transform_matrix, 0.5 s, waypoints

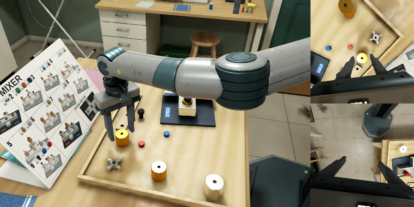R 476 -214 264, 0 0 -100, 0 100 0, 128. L 667 538 63, 0 0 -100, 52 85 0, 62. Base. Camera 300 1063 687, 33 -71 -63, -91 -42 0
right matrix: -1.000 0.000 -0.002 0.476 0.000 1.000 0.000 -0.214 0.002 0.000 -1.000 0.264; gripper: 0.128
left matrix: -0.854 0.520 -0.002 0.667 0.520 0.854 0.002 0.538 0.003 0.001 -1.000 0.063; gripper: 0.062
base: 0.000 0.000 0.000

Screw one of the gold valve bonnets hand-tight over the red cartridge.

right matrix: -1.000 0.000 -0.001 0.476 0.000 1.000 0.000 -0.214 0.001 0.000 -1.000 0.264
left matrix: -0.854 0.520 0.000 0.667 0.520 0.854 0.001 0.537 0.001 0.001 -1.000 0.034
